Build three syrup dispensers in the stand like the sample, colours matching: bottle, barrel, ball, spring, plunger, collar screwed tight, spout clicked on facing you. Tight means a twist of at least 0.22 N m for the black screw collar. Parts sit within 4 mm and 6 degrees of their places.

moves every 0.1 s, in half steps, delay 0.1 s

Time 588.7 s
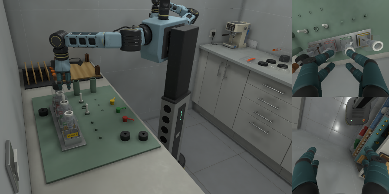C528 R521592712500600500440500420112t519434631i519566631m481566631r481434631e593561712 L412616499498600502522502402028t519522631i519478631m481478631r481522631e488557490

L524510648500528498500
L512512649500530498500
L498512650500530498500
L488512650502530498500
L476520647502530500500e396522516
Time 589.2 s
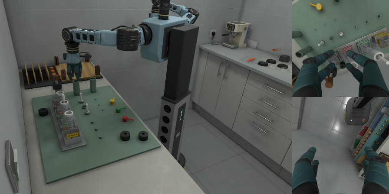C528 R521592712500600500440500420112t519434631i519566631m481566631r481434631e593560712 L413618528500600501502501400028t519522631i519478631m481478631r481522631e480557491

L467534640502528500500e386528525
L464558620500528500500e389534529
L468590594500528500500
L477614566500528500500
L484622545502528500500
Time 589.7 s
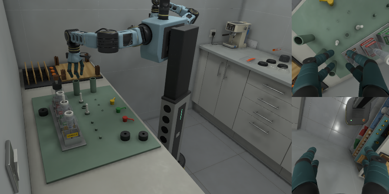C528 R520592712500600500440500420112t519434631i519566631m481566631r481434631e593560712 L407631551500600500482500402028t519522631i519478631m481478631r481522631e459563497

L490610527502522502500
L495588514502516502500
L500560506500510502500
hold
L502514500
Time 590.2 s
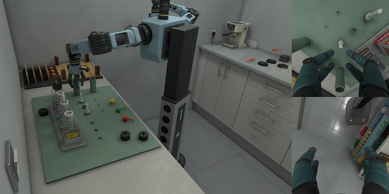C528 R520592712500600500440500420112t519434631i519566631m481566631r481434631e593561712 L405648555500600500471500404028t519522631i519478631m481478631r481522631e452566500

hold
hold
hold
L502516498
L502532496
L502550494
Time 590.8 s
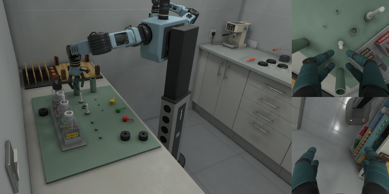C528 R521592712500600500440500420112t519434631i519566631m481566631r481434631e593561712 L405650554500600500471500404028t519522631i519478631m481478631r481522631e452567501

L502558494
L502554498
L502542498
L502526500
hold
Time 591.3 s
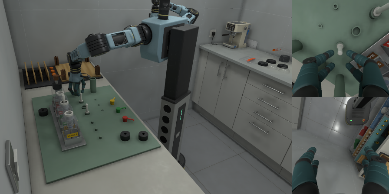C528 R520592712500600500440500420112t519434631i519566631m481566631r481434631e593561712 L405660554500600500471500404028t519522631i519478631m481478631r481522631e449569503

L502504500
hold
L502500498
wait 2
Lt500496500i500506500m500505500r500496500
hold
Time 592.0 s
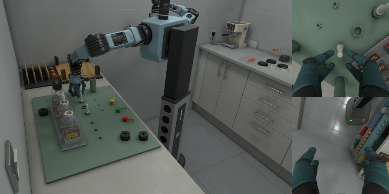C528 R520592712500600500440500420112t519434631i519566631m481566631r481434631e593561712 L405661554500600500471500404026t519521631i519479631m481479631r481521631e449569503

Lt500496500i500506500m500505500r500496500
Lt500496500i500506500m500505500r500496500
Lt500496500i500506500m500505500r500496500
Lt500496500i500506500m500505500r500496500
Lt500496500i500506500m500505500r500496500
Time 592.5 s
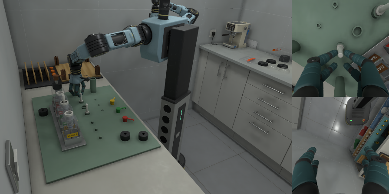C528 R520592712500600500440500420112t519434631i519566631m481566631r481434631e593561712 L405661554500600500471500404011t519514631i519488631m481486631r481515631e449569503

Lt500498500i500503499m500505500r500496500
Lt500501500i500501499m500505500r500496500
Lm500505500r500496500
Lm500505500r500496500
Lm500504500r500496500
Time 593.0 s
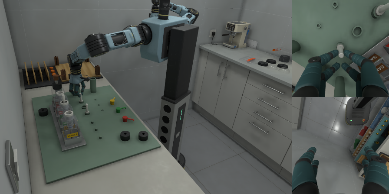C528 R520592712500600500440500420112t519434631i519566631m481566631r481434631e593561712 L405661554500600500471500404010t519515631i519488631m481493631r481509631e449569503

Lr500496500
Lr500495500
Lt500497499i500505498m500505497r500496498
Lt500493498i500510496m500510495r500492496
L502494500t500491496i500513494m500514492r500488493
L502474500t500492497m500513494
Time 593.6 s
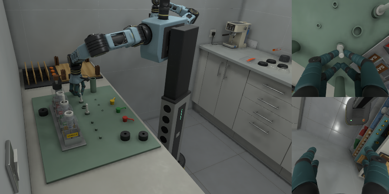C528 R520592712500600500440500420112t519434631i519566631m481566631r481434631e593561712 L405661554500600500471500404007t519513631i519490631m481495631r481507631e449569503

L502446498i500513495m500513494
L500410494
L499382488
L498364480e544480473
L496356474
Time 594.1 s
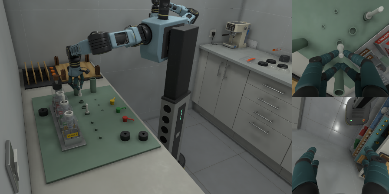C528 R521592712500600500440500420112t519434631i519566631m481566631r481434631e593561712 L405643552499600500471500404007t519513630i519490631m481496631r481507630e454564499

L494354469
L493356465
L488368447
L482390424
L474422396
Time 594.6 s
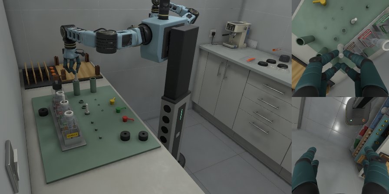C528 R520592712500600500440500420112t519434631i519566631m481566631r481434631e593561712 L402616544500600500471500404007t519513630i519490631m481496631r481507630e462562495

L468454375
L465474361e531498488
L465488359
L468508369
L473526387
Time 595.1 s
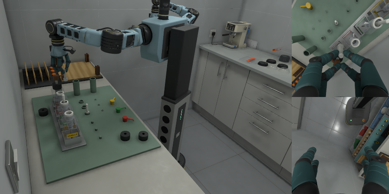C528 R520592712500600500440500420112t519434631i519566631m481566631r481434631e593561712 L395610518500600501471501404007t519513630i519490631m481496631r481507630e467561493

L482540424
L491544459
L499534484
hold
hold
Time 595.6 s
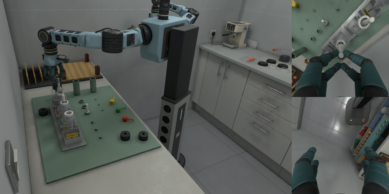C528 R520592712500600500440500420112t519434631i519566631m481566631r481434631e593561712 L393617508500600500471500404007t519513630i519490631m481496631r481507630e468561493

hold
hold
L504500498500500502500
L506504498498500502500
L506510498
L504516500
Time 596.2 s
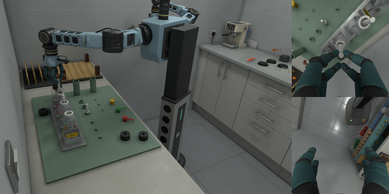C528 R520592712500600500440500420112t519434631i519566631m481566631r481434631e593561712 L393618508499600500471500404007t519513630i519490631m481496631r481507630e468560493

L502526500500500502500
L502532500
L502536500
L504536498
L504526498
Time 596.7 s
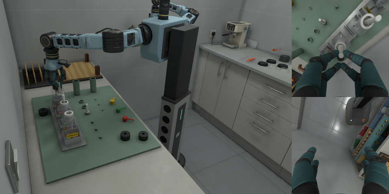C528 R520592712500600500440500420112t519434631i519566631m481566631r481434631e593561712 L393624508499600499471499404007t519513630i519490631m481496631r481507630e468561493

hold
hold
L502500500
hold
hold
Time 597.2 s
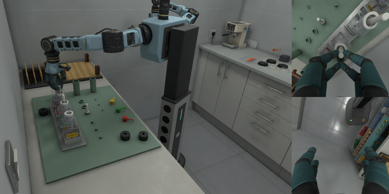C528 R520592712500600500440500420112t519434631i519566631m481566631r481434631e593561712 L393627508499600499471499404007t519513630i519490631m481496631r481507630e468561493

hold
hold
hold
Lt500497499i500507497m500506497r500494497
Lt500500501i500500499m500501500r500501500
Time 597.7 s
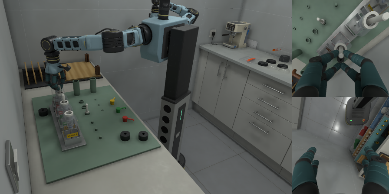C528 R520592712500600500440500420112t519434631i519566631m481566631r481434631e593561712 L393627508499600499471499404007t519513630i519490631m481496631r481507630e468561493

Lt500502500i500498500m500498500r500502500
Lt500504500i500496500m500496500r500504500
Lt500510500i500489500m500484500r500512500
hold
Lt500504500m500487500r500509500
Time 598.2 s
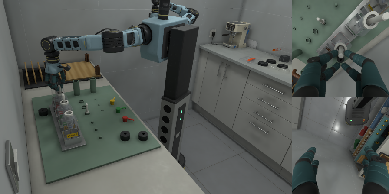C528 R520592712500600500440500420112t519434631i519566631m481566631r481434631e593561712 L393627508499600499471499404021t519521631i519483631m481487631r481515631e468561493

Lr500505500
Li500499500m500497500
Lt500499500
L502488500e504504498
L502468500e502508498
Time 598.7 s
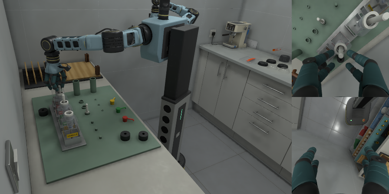C528 R520592712500600500440500420112t519434631i519566631m481566631r481434631e593561712 L393627508499600499471499404028t519522631i519478631m481478631r481522631e468561493

L515448507e514502495
L539436519
L566452533
L589486545500500498500
L596528550
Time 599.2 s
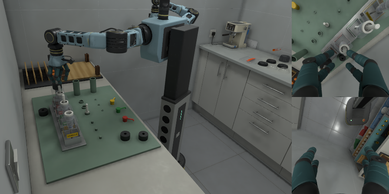C528 R520592712500600500440500420112t519434631i519566631m481566631r481434631e593560712 L401618513498600499471498404028t519522631i519478631m481478631r481522631e475559491

L595564548
L583590543e547498494
L573604538e530500496
L562608533e512502499
L550602526502500498500e498504500
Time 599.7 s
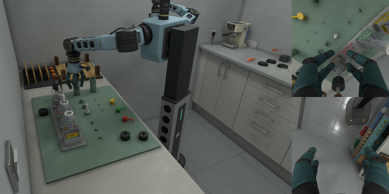C528 R521592712500600500440500420112t519434631i519566631m481566631r481434631e593561712 L417635521499600499471499404028t519522631i519478631m481478631r481522631e484558490

L537588519
L521568512502500498500
L512544505
L504524500
hold
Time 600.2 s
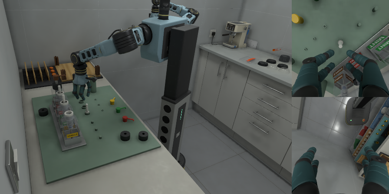C528 R520592712500600500440500420112t519434631i519566631m481566631r481434631e593561712 L421648524500600500471500404028t519522631i519478631m481478631r481522631e481559490

L502502500
hold
hold
L504516498
L504532496
L504550496
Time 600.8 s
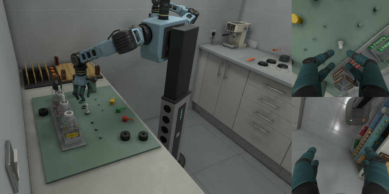C528 R521592712500600500440500420112t519434631i519566631m481566631r481434631e593560712 L422650524500600500471500404028t519522631i519478631m481478631r481522631e480559491

L502556496
L502554498e476514502
L502544498e480514502
L502526500
L502512500
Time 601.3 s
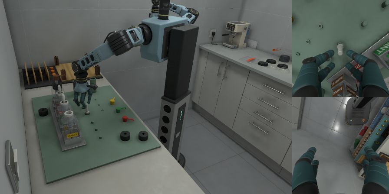C528 R520592712500600500440500420112t519434631i519566631m481566631r481434631e593561712 L422660523500600500471500404028t519522631i519478631m481478631r481522631e475561491

hold
hold
hold
Lt500495500i500505500m500505500r500495500
hold
Lt500495500i500505500m500505500r500495500
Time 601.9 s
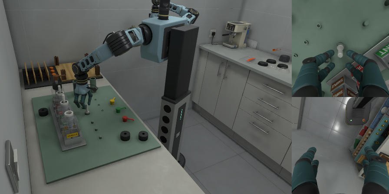C528 R521592712500600500440500420112t519434631i519566631m481566631r481434631e593561712 L422661523500600500471500404023t519520631i519480631m481480631r481520631e475562491

Lt500495500i500505500m500505500r500495500
Lt500495500i500505500m500505500r500495500
Lt500495500i500505500m500505500r500495500
Lt500495500i500505500m500505500r500495500
Lt500497500i500505500m500505500r500495500
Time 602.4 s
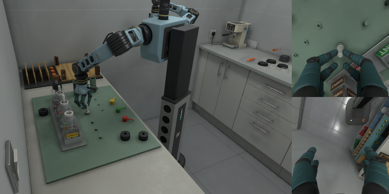C528 R521592712500600500440500420112t519434631i519566631m481566631r481434631e593561712 L422661523500600500471500404010t519513631i519486631m481487631r481513631e475562491

Lt500501500i500500499m500505500r500495500
Li500500499m500505500r500495500
Lm500505500r500495500
Lt500496499i500504499m500502499r500498499
Lt500493497i500509497m500506496r500494496
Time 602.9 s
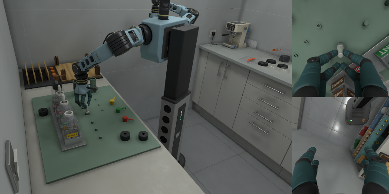C528 R521592712500600500440500420112t519434631i519566631m481566631r481434631e593561712 L422661523500600500471500404010t519513631i519487631m481493632r481507631e475562491

Lt500490496i500514495m500511494r500489494
L502486500i500514494m500512494r500489494
L502464498i500514494m500511495
L501432488
L500406470e563480493
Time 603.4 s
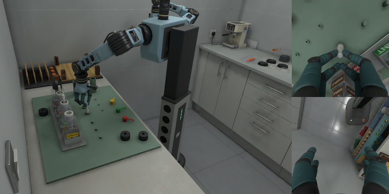C528 R520592712500600500440500420112t519434631i519566631m481566631r481434631e593561712 L422656523500600500471500404007t519511631i519488631m481494630r481506630e478560491

L498390446e575480494
L496386423502500500500
L495386409
L496388401
L494392399e544488503
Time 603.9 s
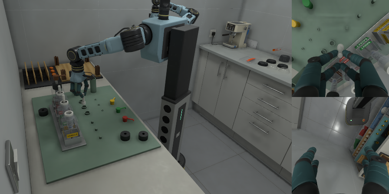C528 R521592712500600500440500420112t519434631i519566631m481566631r481434631e593561712 L421634509500600501471501404007t519511631i519488631m481494630r481506630e491556490

L494394395e536492503
L493404389
L494420377
L492438369
L491450361
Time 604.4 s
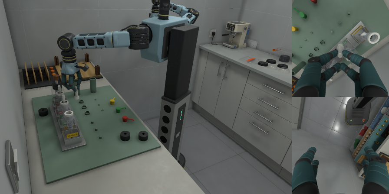C528 R521592712500600500440500420112t519434631i519566631m481566631r481434631e593561712 L419616486500600501471501404007t519511631i519488631m481494630r481506630e495554491

L491468365498500502500e472506498
L494492377e466514495
L496516405
L499532442
L500534474
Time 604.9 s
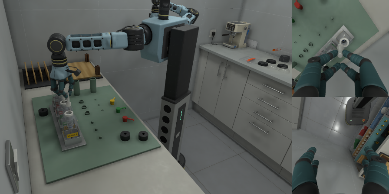C528 R521592712500600500440500420112t519434631i519566631m481566631r481434631e593561712 L418614465500600501471501404007t519511631i519488631m481494630r481506630e490556490

hold
L502510498
hold
L502500500
hold
hold
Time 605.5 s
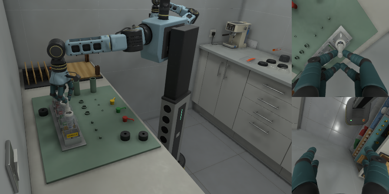C528 R521592712500600500440500420112t519434631i519566631m481566631r481434631e593561712 L417618463499600500471500404007t519511631i519488631m481494630r481506630e489557490

L504502498502500498500
L506504496
L506510496504500498500
L504516498
L502526498
L502532500
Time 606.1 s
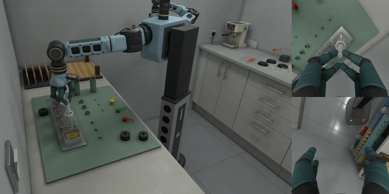C528 R521592712500600500440500420112t519434631i519566631m481566631r481434631e593561712 L418620462500600502471502404007t519511631i519488631m481494630r481506630e488558490

L502536500
L502536500
L502526500
hold
hold
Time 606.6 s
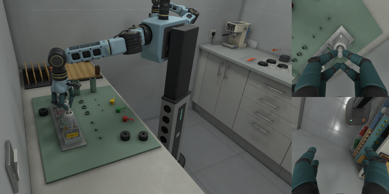C528 R521592712500600500440500420112t519434631i519566631m481566631r481434631e593561712 L418627462500600502471502404007t519511631i519488631m481494630r481506630e488560490

hold
hold
Lt500494498i500512495m500508496r500492496
Lt500498500i500504499m500503499r500497499
Lt500501500i500499500m500499500r500501500
Lt500503500i500497500m500497500r500503500
